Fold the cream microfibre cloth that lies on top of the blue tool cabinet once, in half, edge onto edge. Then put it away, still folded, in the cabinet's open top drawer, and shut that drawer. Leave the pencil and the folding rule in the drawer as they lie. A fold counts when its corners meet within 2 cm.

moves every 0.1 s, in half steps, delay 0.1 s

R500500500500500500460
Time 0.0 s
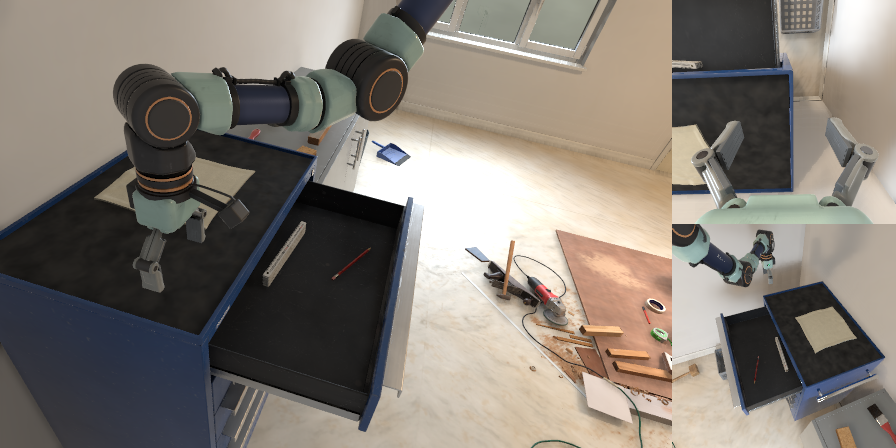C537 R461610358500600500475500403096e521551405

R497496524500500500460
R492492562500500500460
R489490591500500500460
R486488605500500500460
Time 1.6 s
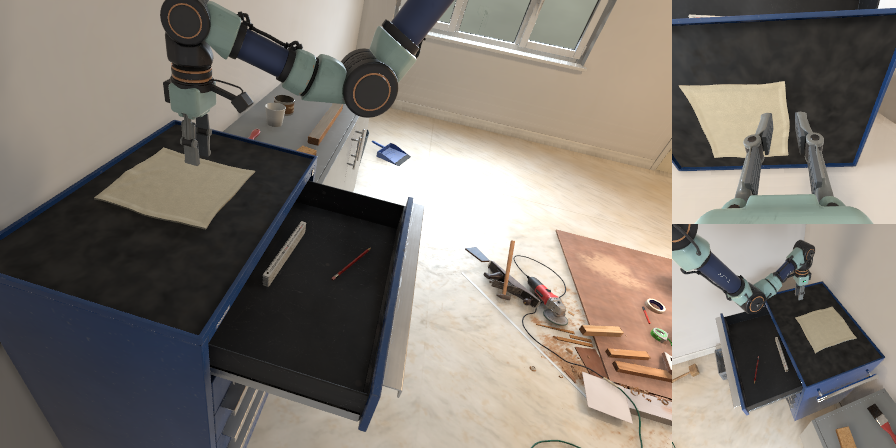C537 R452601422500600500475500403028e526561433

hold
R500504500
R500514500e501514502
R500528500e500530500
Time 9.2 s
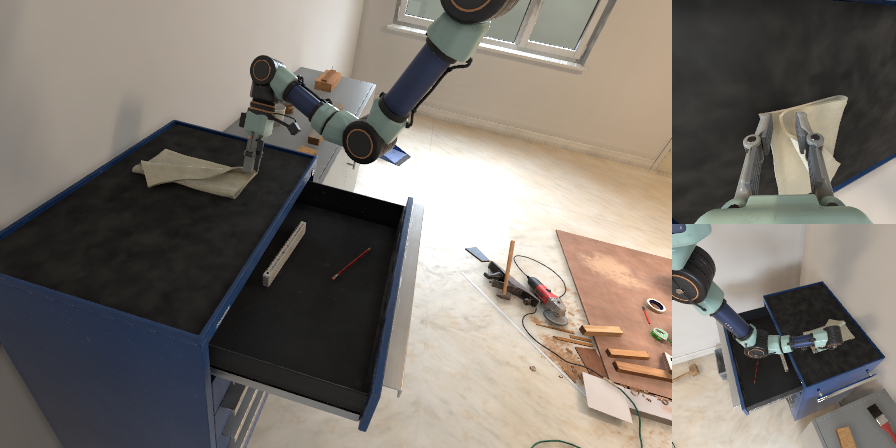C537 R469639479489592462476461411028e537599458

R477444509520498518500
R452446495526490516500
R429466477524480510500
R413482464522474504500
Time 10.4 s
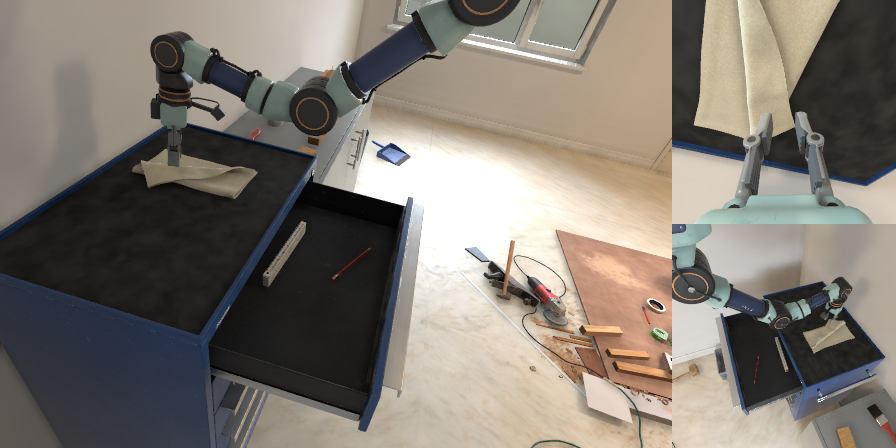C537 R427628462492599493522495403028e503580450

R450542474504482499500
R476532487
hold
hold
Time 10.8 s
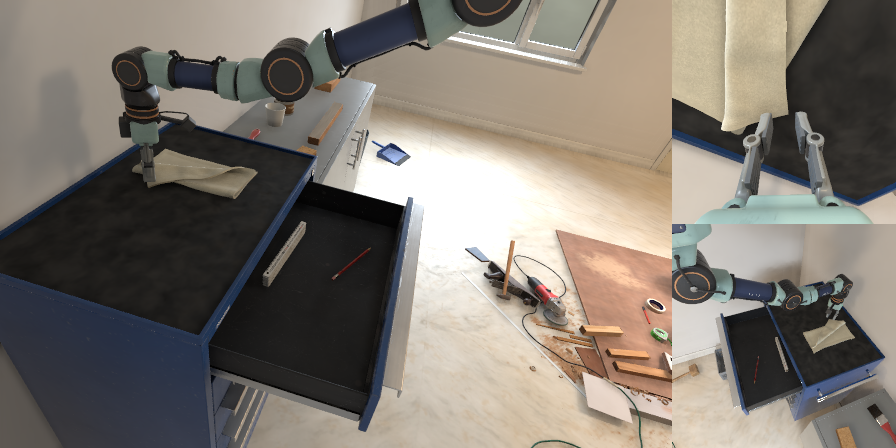C537 R414636454497600498538499407028e491564447

hold
R501518502499500506500
R504536502499500508500
R506536501497500507500
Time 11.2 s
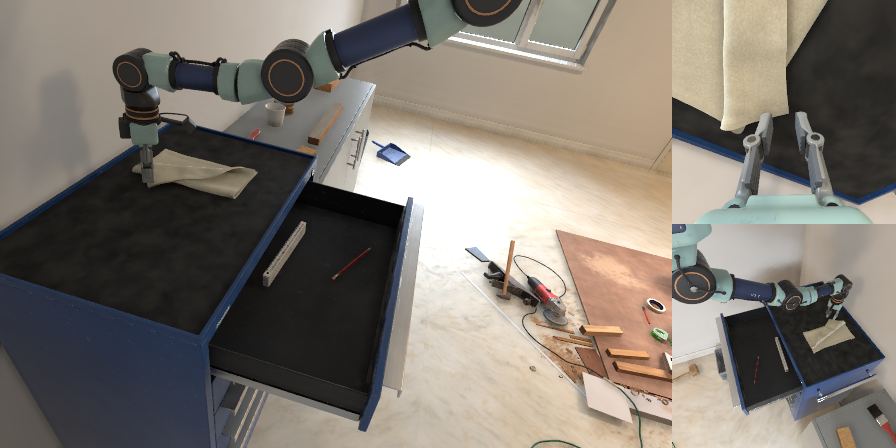C537 R413637454495600498538500407028e492566447

R500524500
R500512500500500503500
hold
R504506499
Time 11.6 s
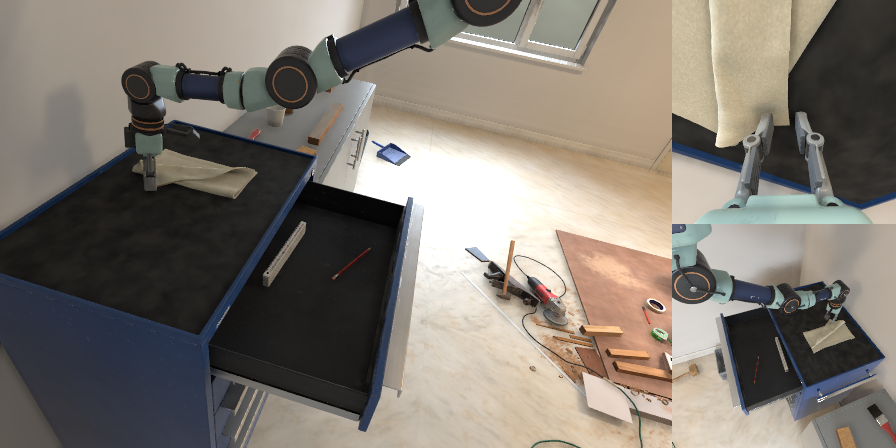C537 R414643455491600497538500407028e494569447

hold
hold
R504506499497500500471
hold
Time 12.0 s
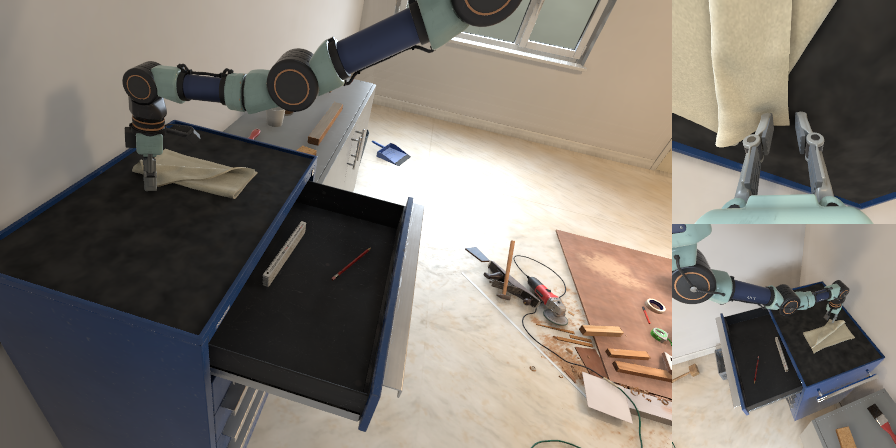C537 R414643455490599497538501407028e494569447

hold
hold
hold
R503506498
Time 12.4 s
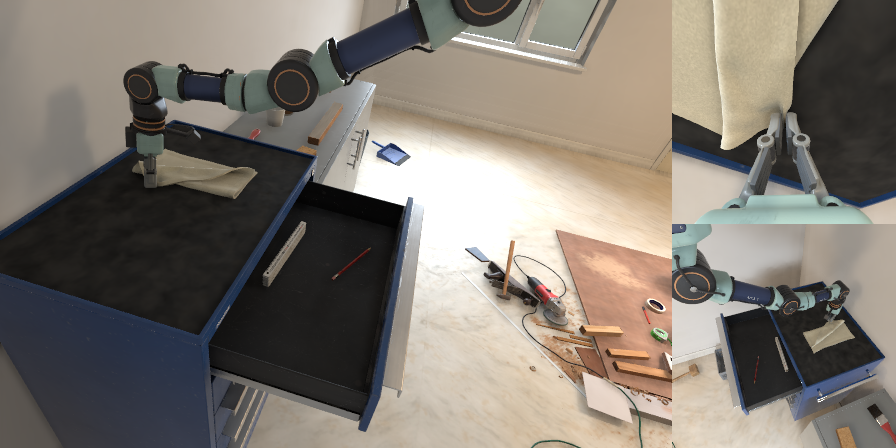C537 R414643455490599496538500407004e494570448

hold
hold
R504476512497506502500
R505446531495514506500
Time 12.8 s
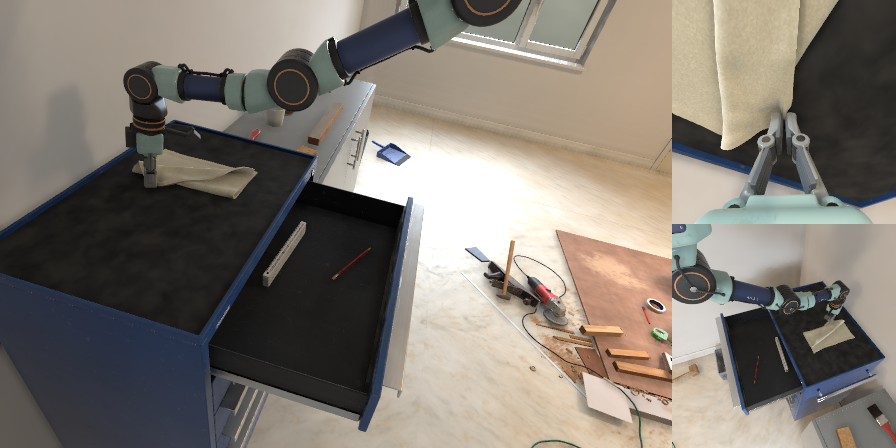C537 R414643455490599496538500407003e494569448

R503432549491520511500
R499436557488524511500
R498452563486526512500
R496468564485526513500
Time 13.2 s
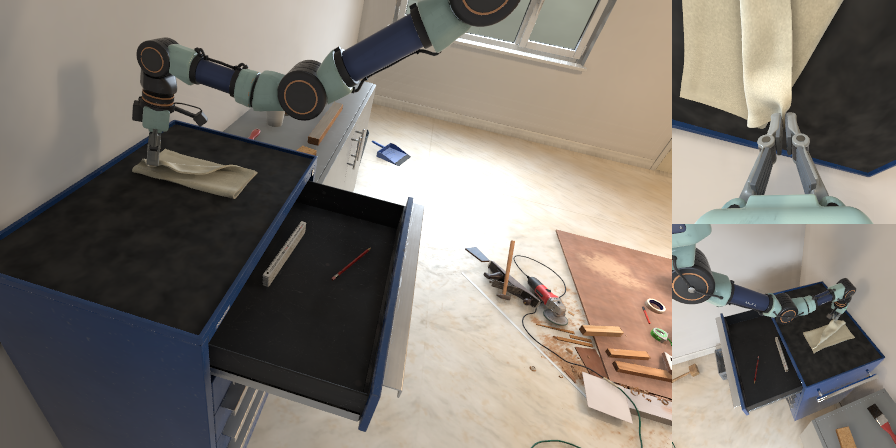C537 R414630464482598492525497403003e499575453

R496488564484526512500
R492500565484526512500
R492512565485526513500
R492524562485526513500
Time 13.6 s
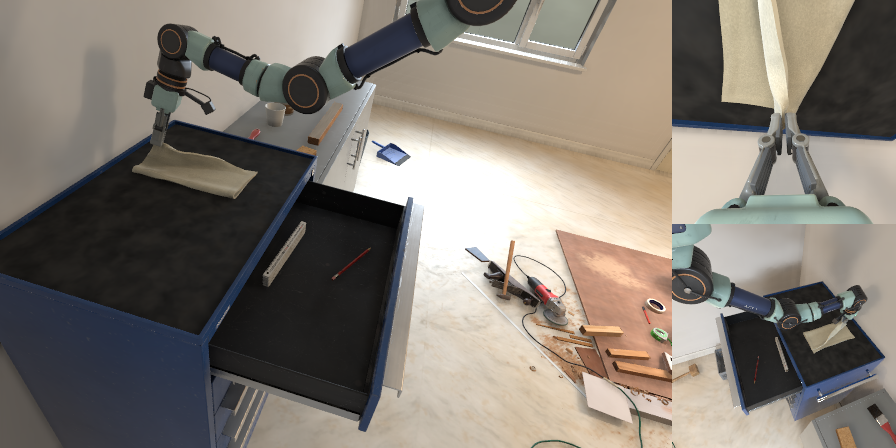C537 R413626476473595486509488401003e501575461

R491536556482526513500
R488542553482524513500
R492542540487518509500
R494536529492514506500
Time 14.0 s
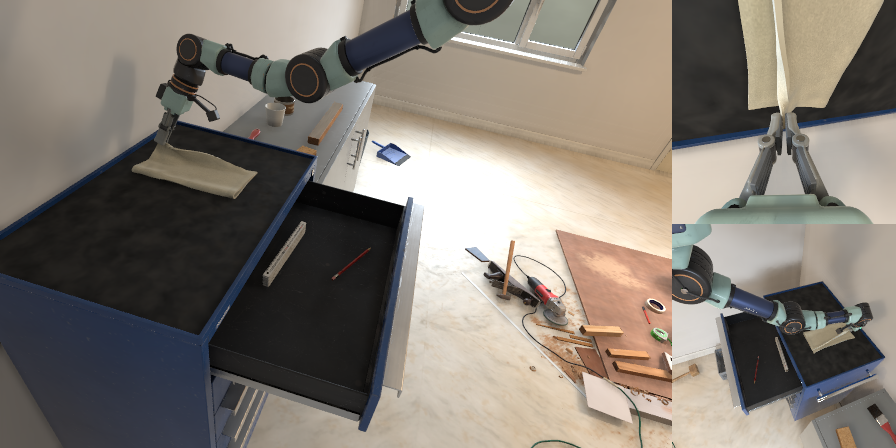C537 R411633490460589479491474404003e502572469

R498520514495508503500
hold
R500502500
hold
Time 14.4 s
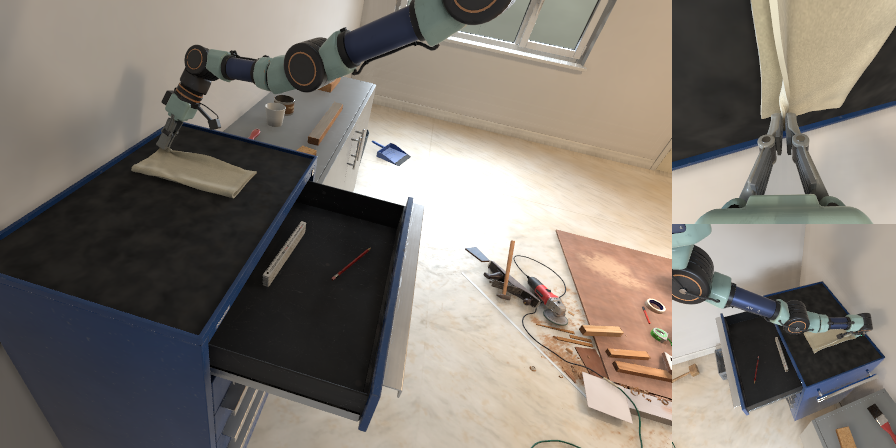C537 R410638494457587478486469406003e501569472

hold
hold
R500500500500500500525
hold
hold
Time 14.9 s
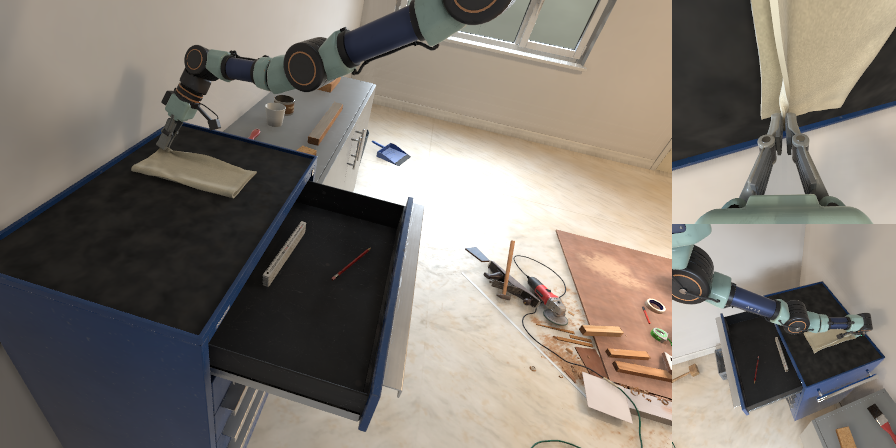C537 R410638494456587478486469406006e501568472

hold
hold
hold
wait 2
R507478503509488496511
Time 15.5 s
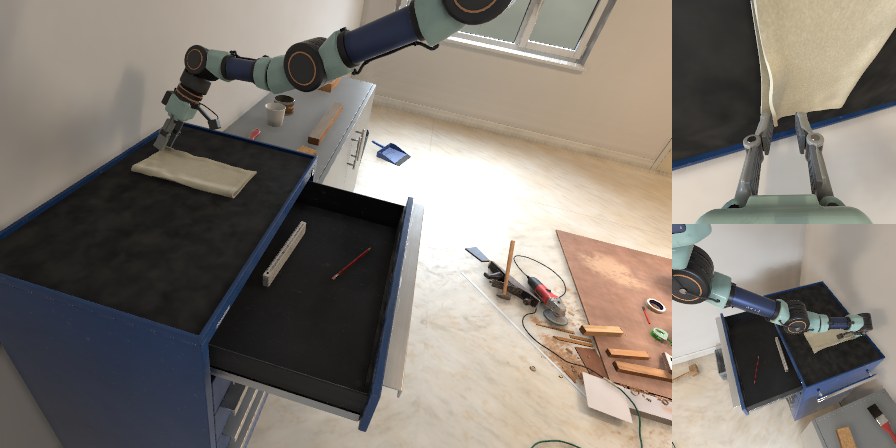C537 R410638494456587478486469406028e501568472

R516458506516478491500
R523456501519474492500
R528466495519472492500
R532476487519470492500
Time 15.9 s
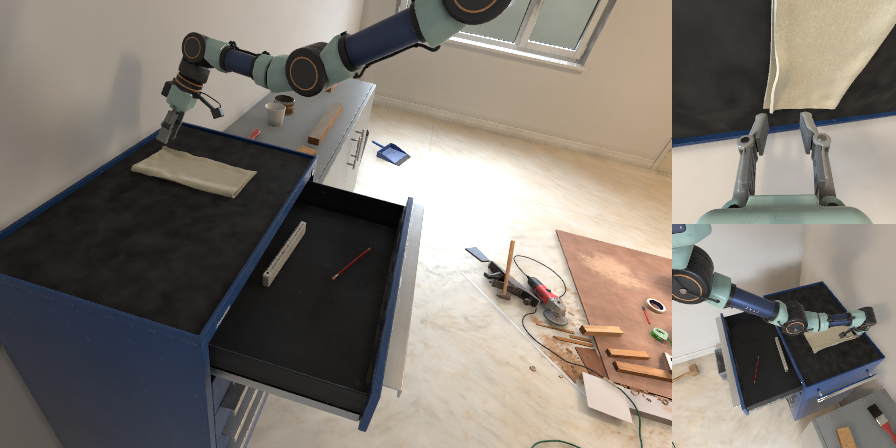C537 R413631494462591481497478402039e502571471

R533482484517470493500
R537488479514468492500
R537492476513468494500
R539494475514468492500
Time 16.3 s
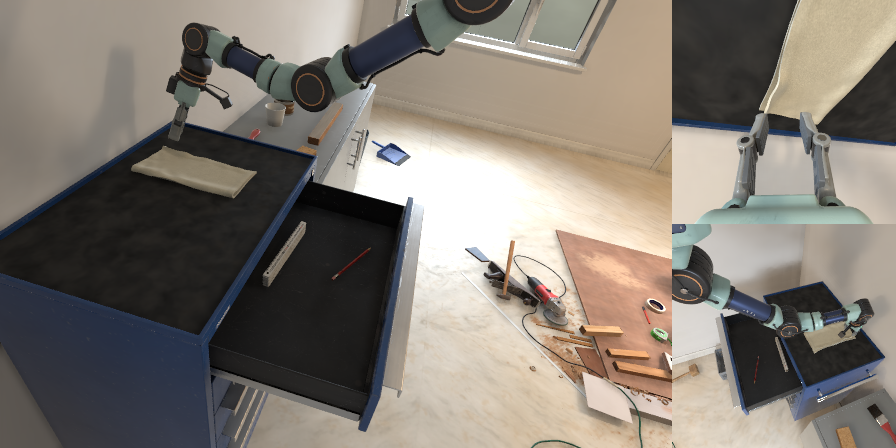C537 R420627491471594486518491402039e506577467

R541496475514468492500
R541496475511468492500
R543496477511468492500
R543496474511466495500
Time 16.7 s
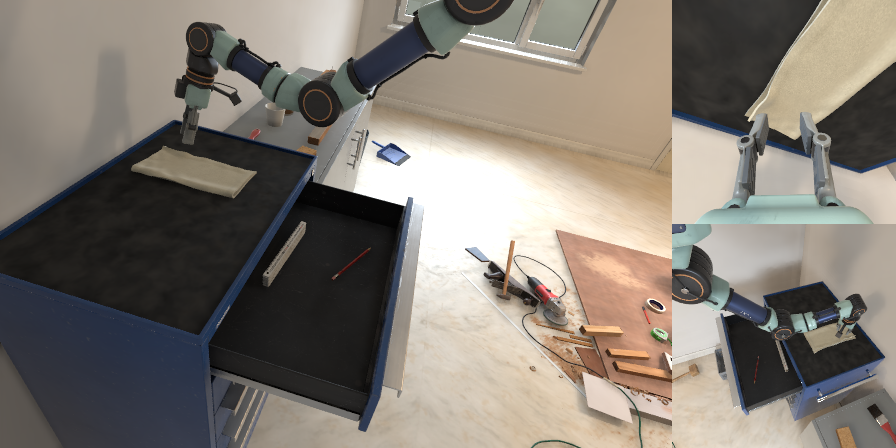C537 R427626487477597489537498407039e511583462

R544500476511466495500
R546502475511466495500
R544502476511466495500
R546502475511466495500
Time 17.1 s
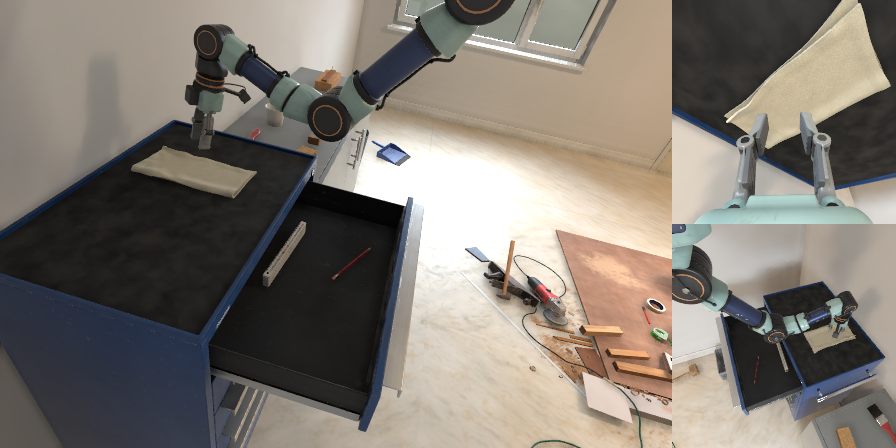C537 R437625482482598493558504419039e517589458

R547504476510466497500
R549506475510468497500
R550508474510466497500
R547508476510466497500
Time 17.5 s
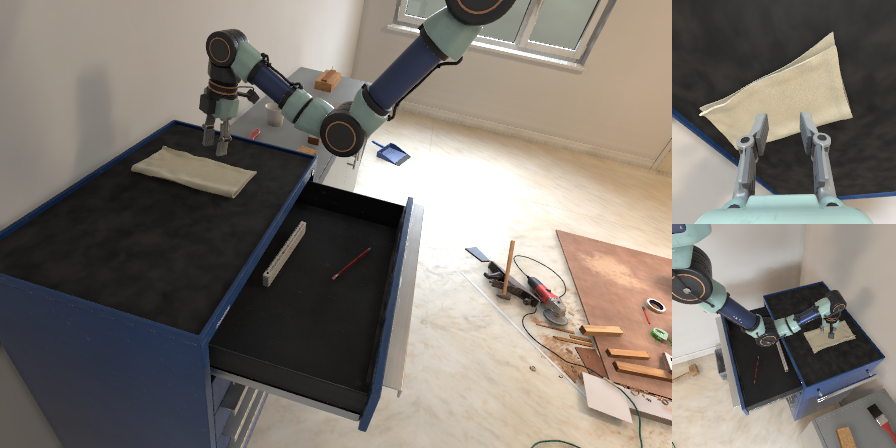C537 R448626476486599498578510438039e524594453

R548512478509466496500
R547516479508468494500
R543520482507468493500
R539528482503470490500
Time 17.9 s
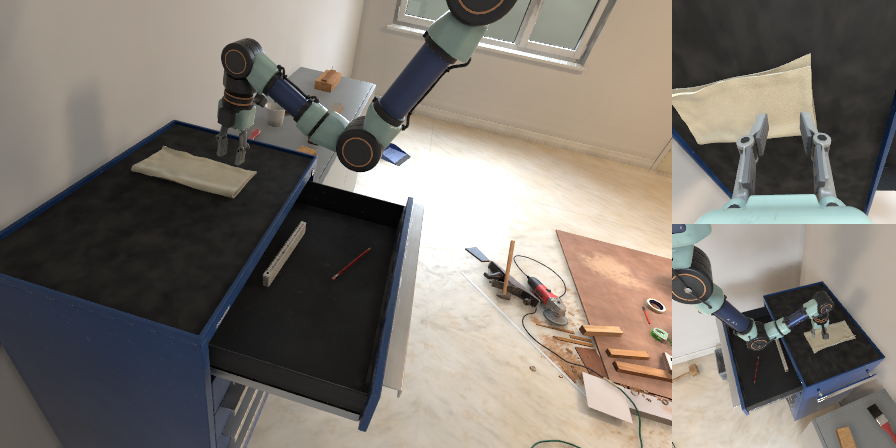C537 R459628471488599502591512461039e533599449

R533534484501474487500
R520524491499484491500
hold
hold
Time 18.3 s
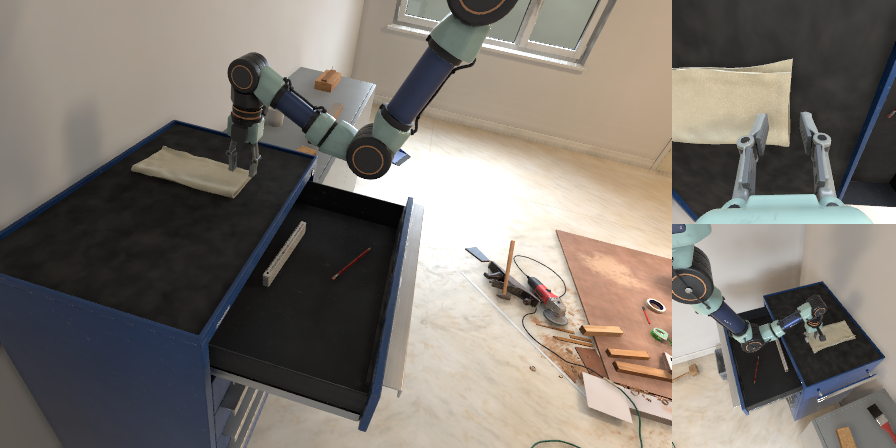C537 R465634468494600501597506478039e538601447

hold
R498500504513500494500
R495502506525500490500
R489510505525500490500
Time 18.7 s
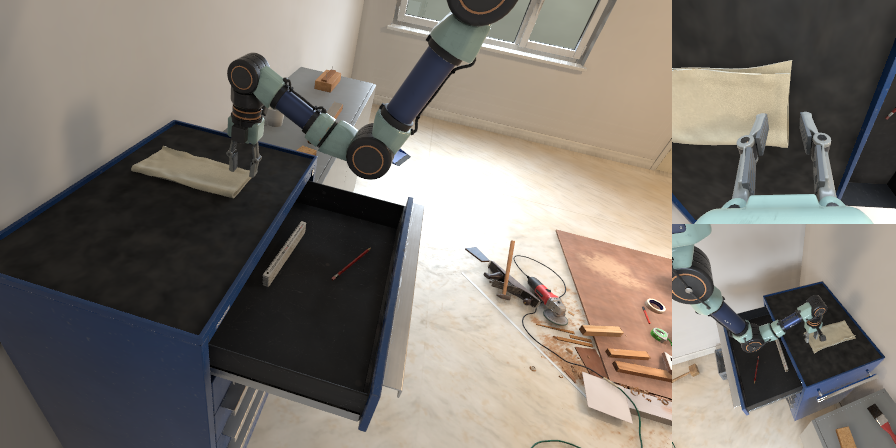C537 R465634468495600502598505479039e537601447

R491522504517502490500
R493532500499502496500
R496538498481500501500
R499532498475500506500
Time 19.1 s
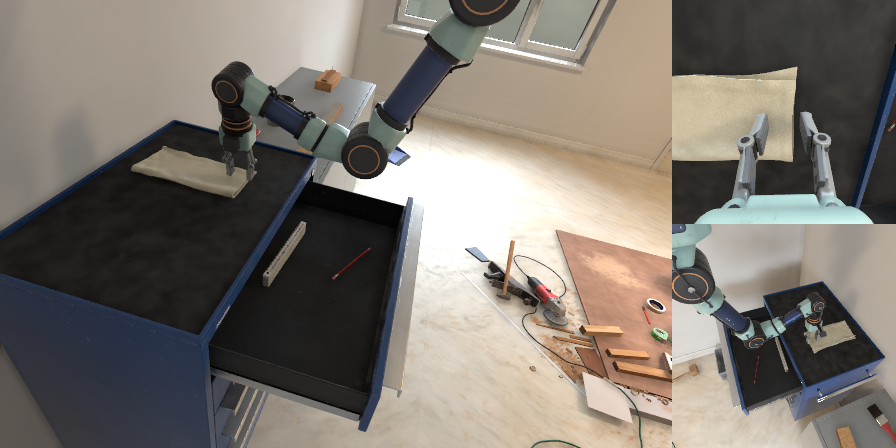C537 R463639469503599515598501478039e534600445

R497522495477500506500
R499514496
hold
R507510495497500500497
